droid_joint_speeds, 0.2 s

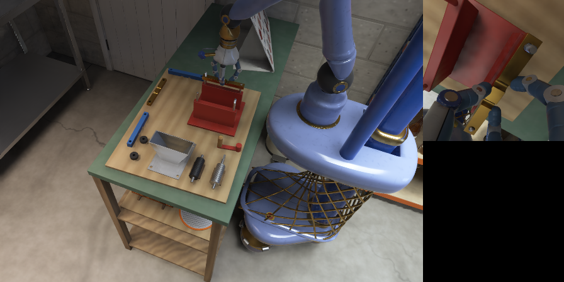R joints -25 16 -30 121 16 47 72, 429 11 153, -1 7 -100, 6 -100 -7, 33, tips 0 -11 148, 26 17 146, -26 17 146. Torso joints 530. Base. Camera 196 891 938, 17 -59 -79, -93 -35 6

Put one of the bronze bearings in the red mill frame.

[0.02, 0.05, 0.02, 0.03, 0.05, -0.07, -0.05, 0.88, 0.000, 0.000, 0.000, 0.000, 0.000, 0.000, 0.000, 0.000, 0.000, 0.000, 0.000, 0.000, 0.00]
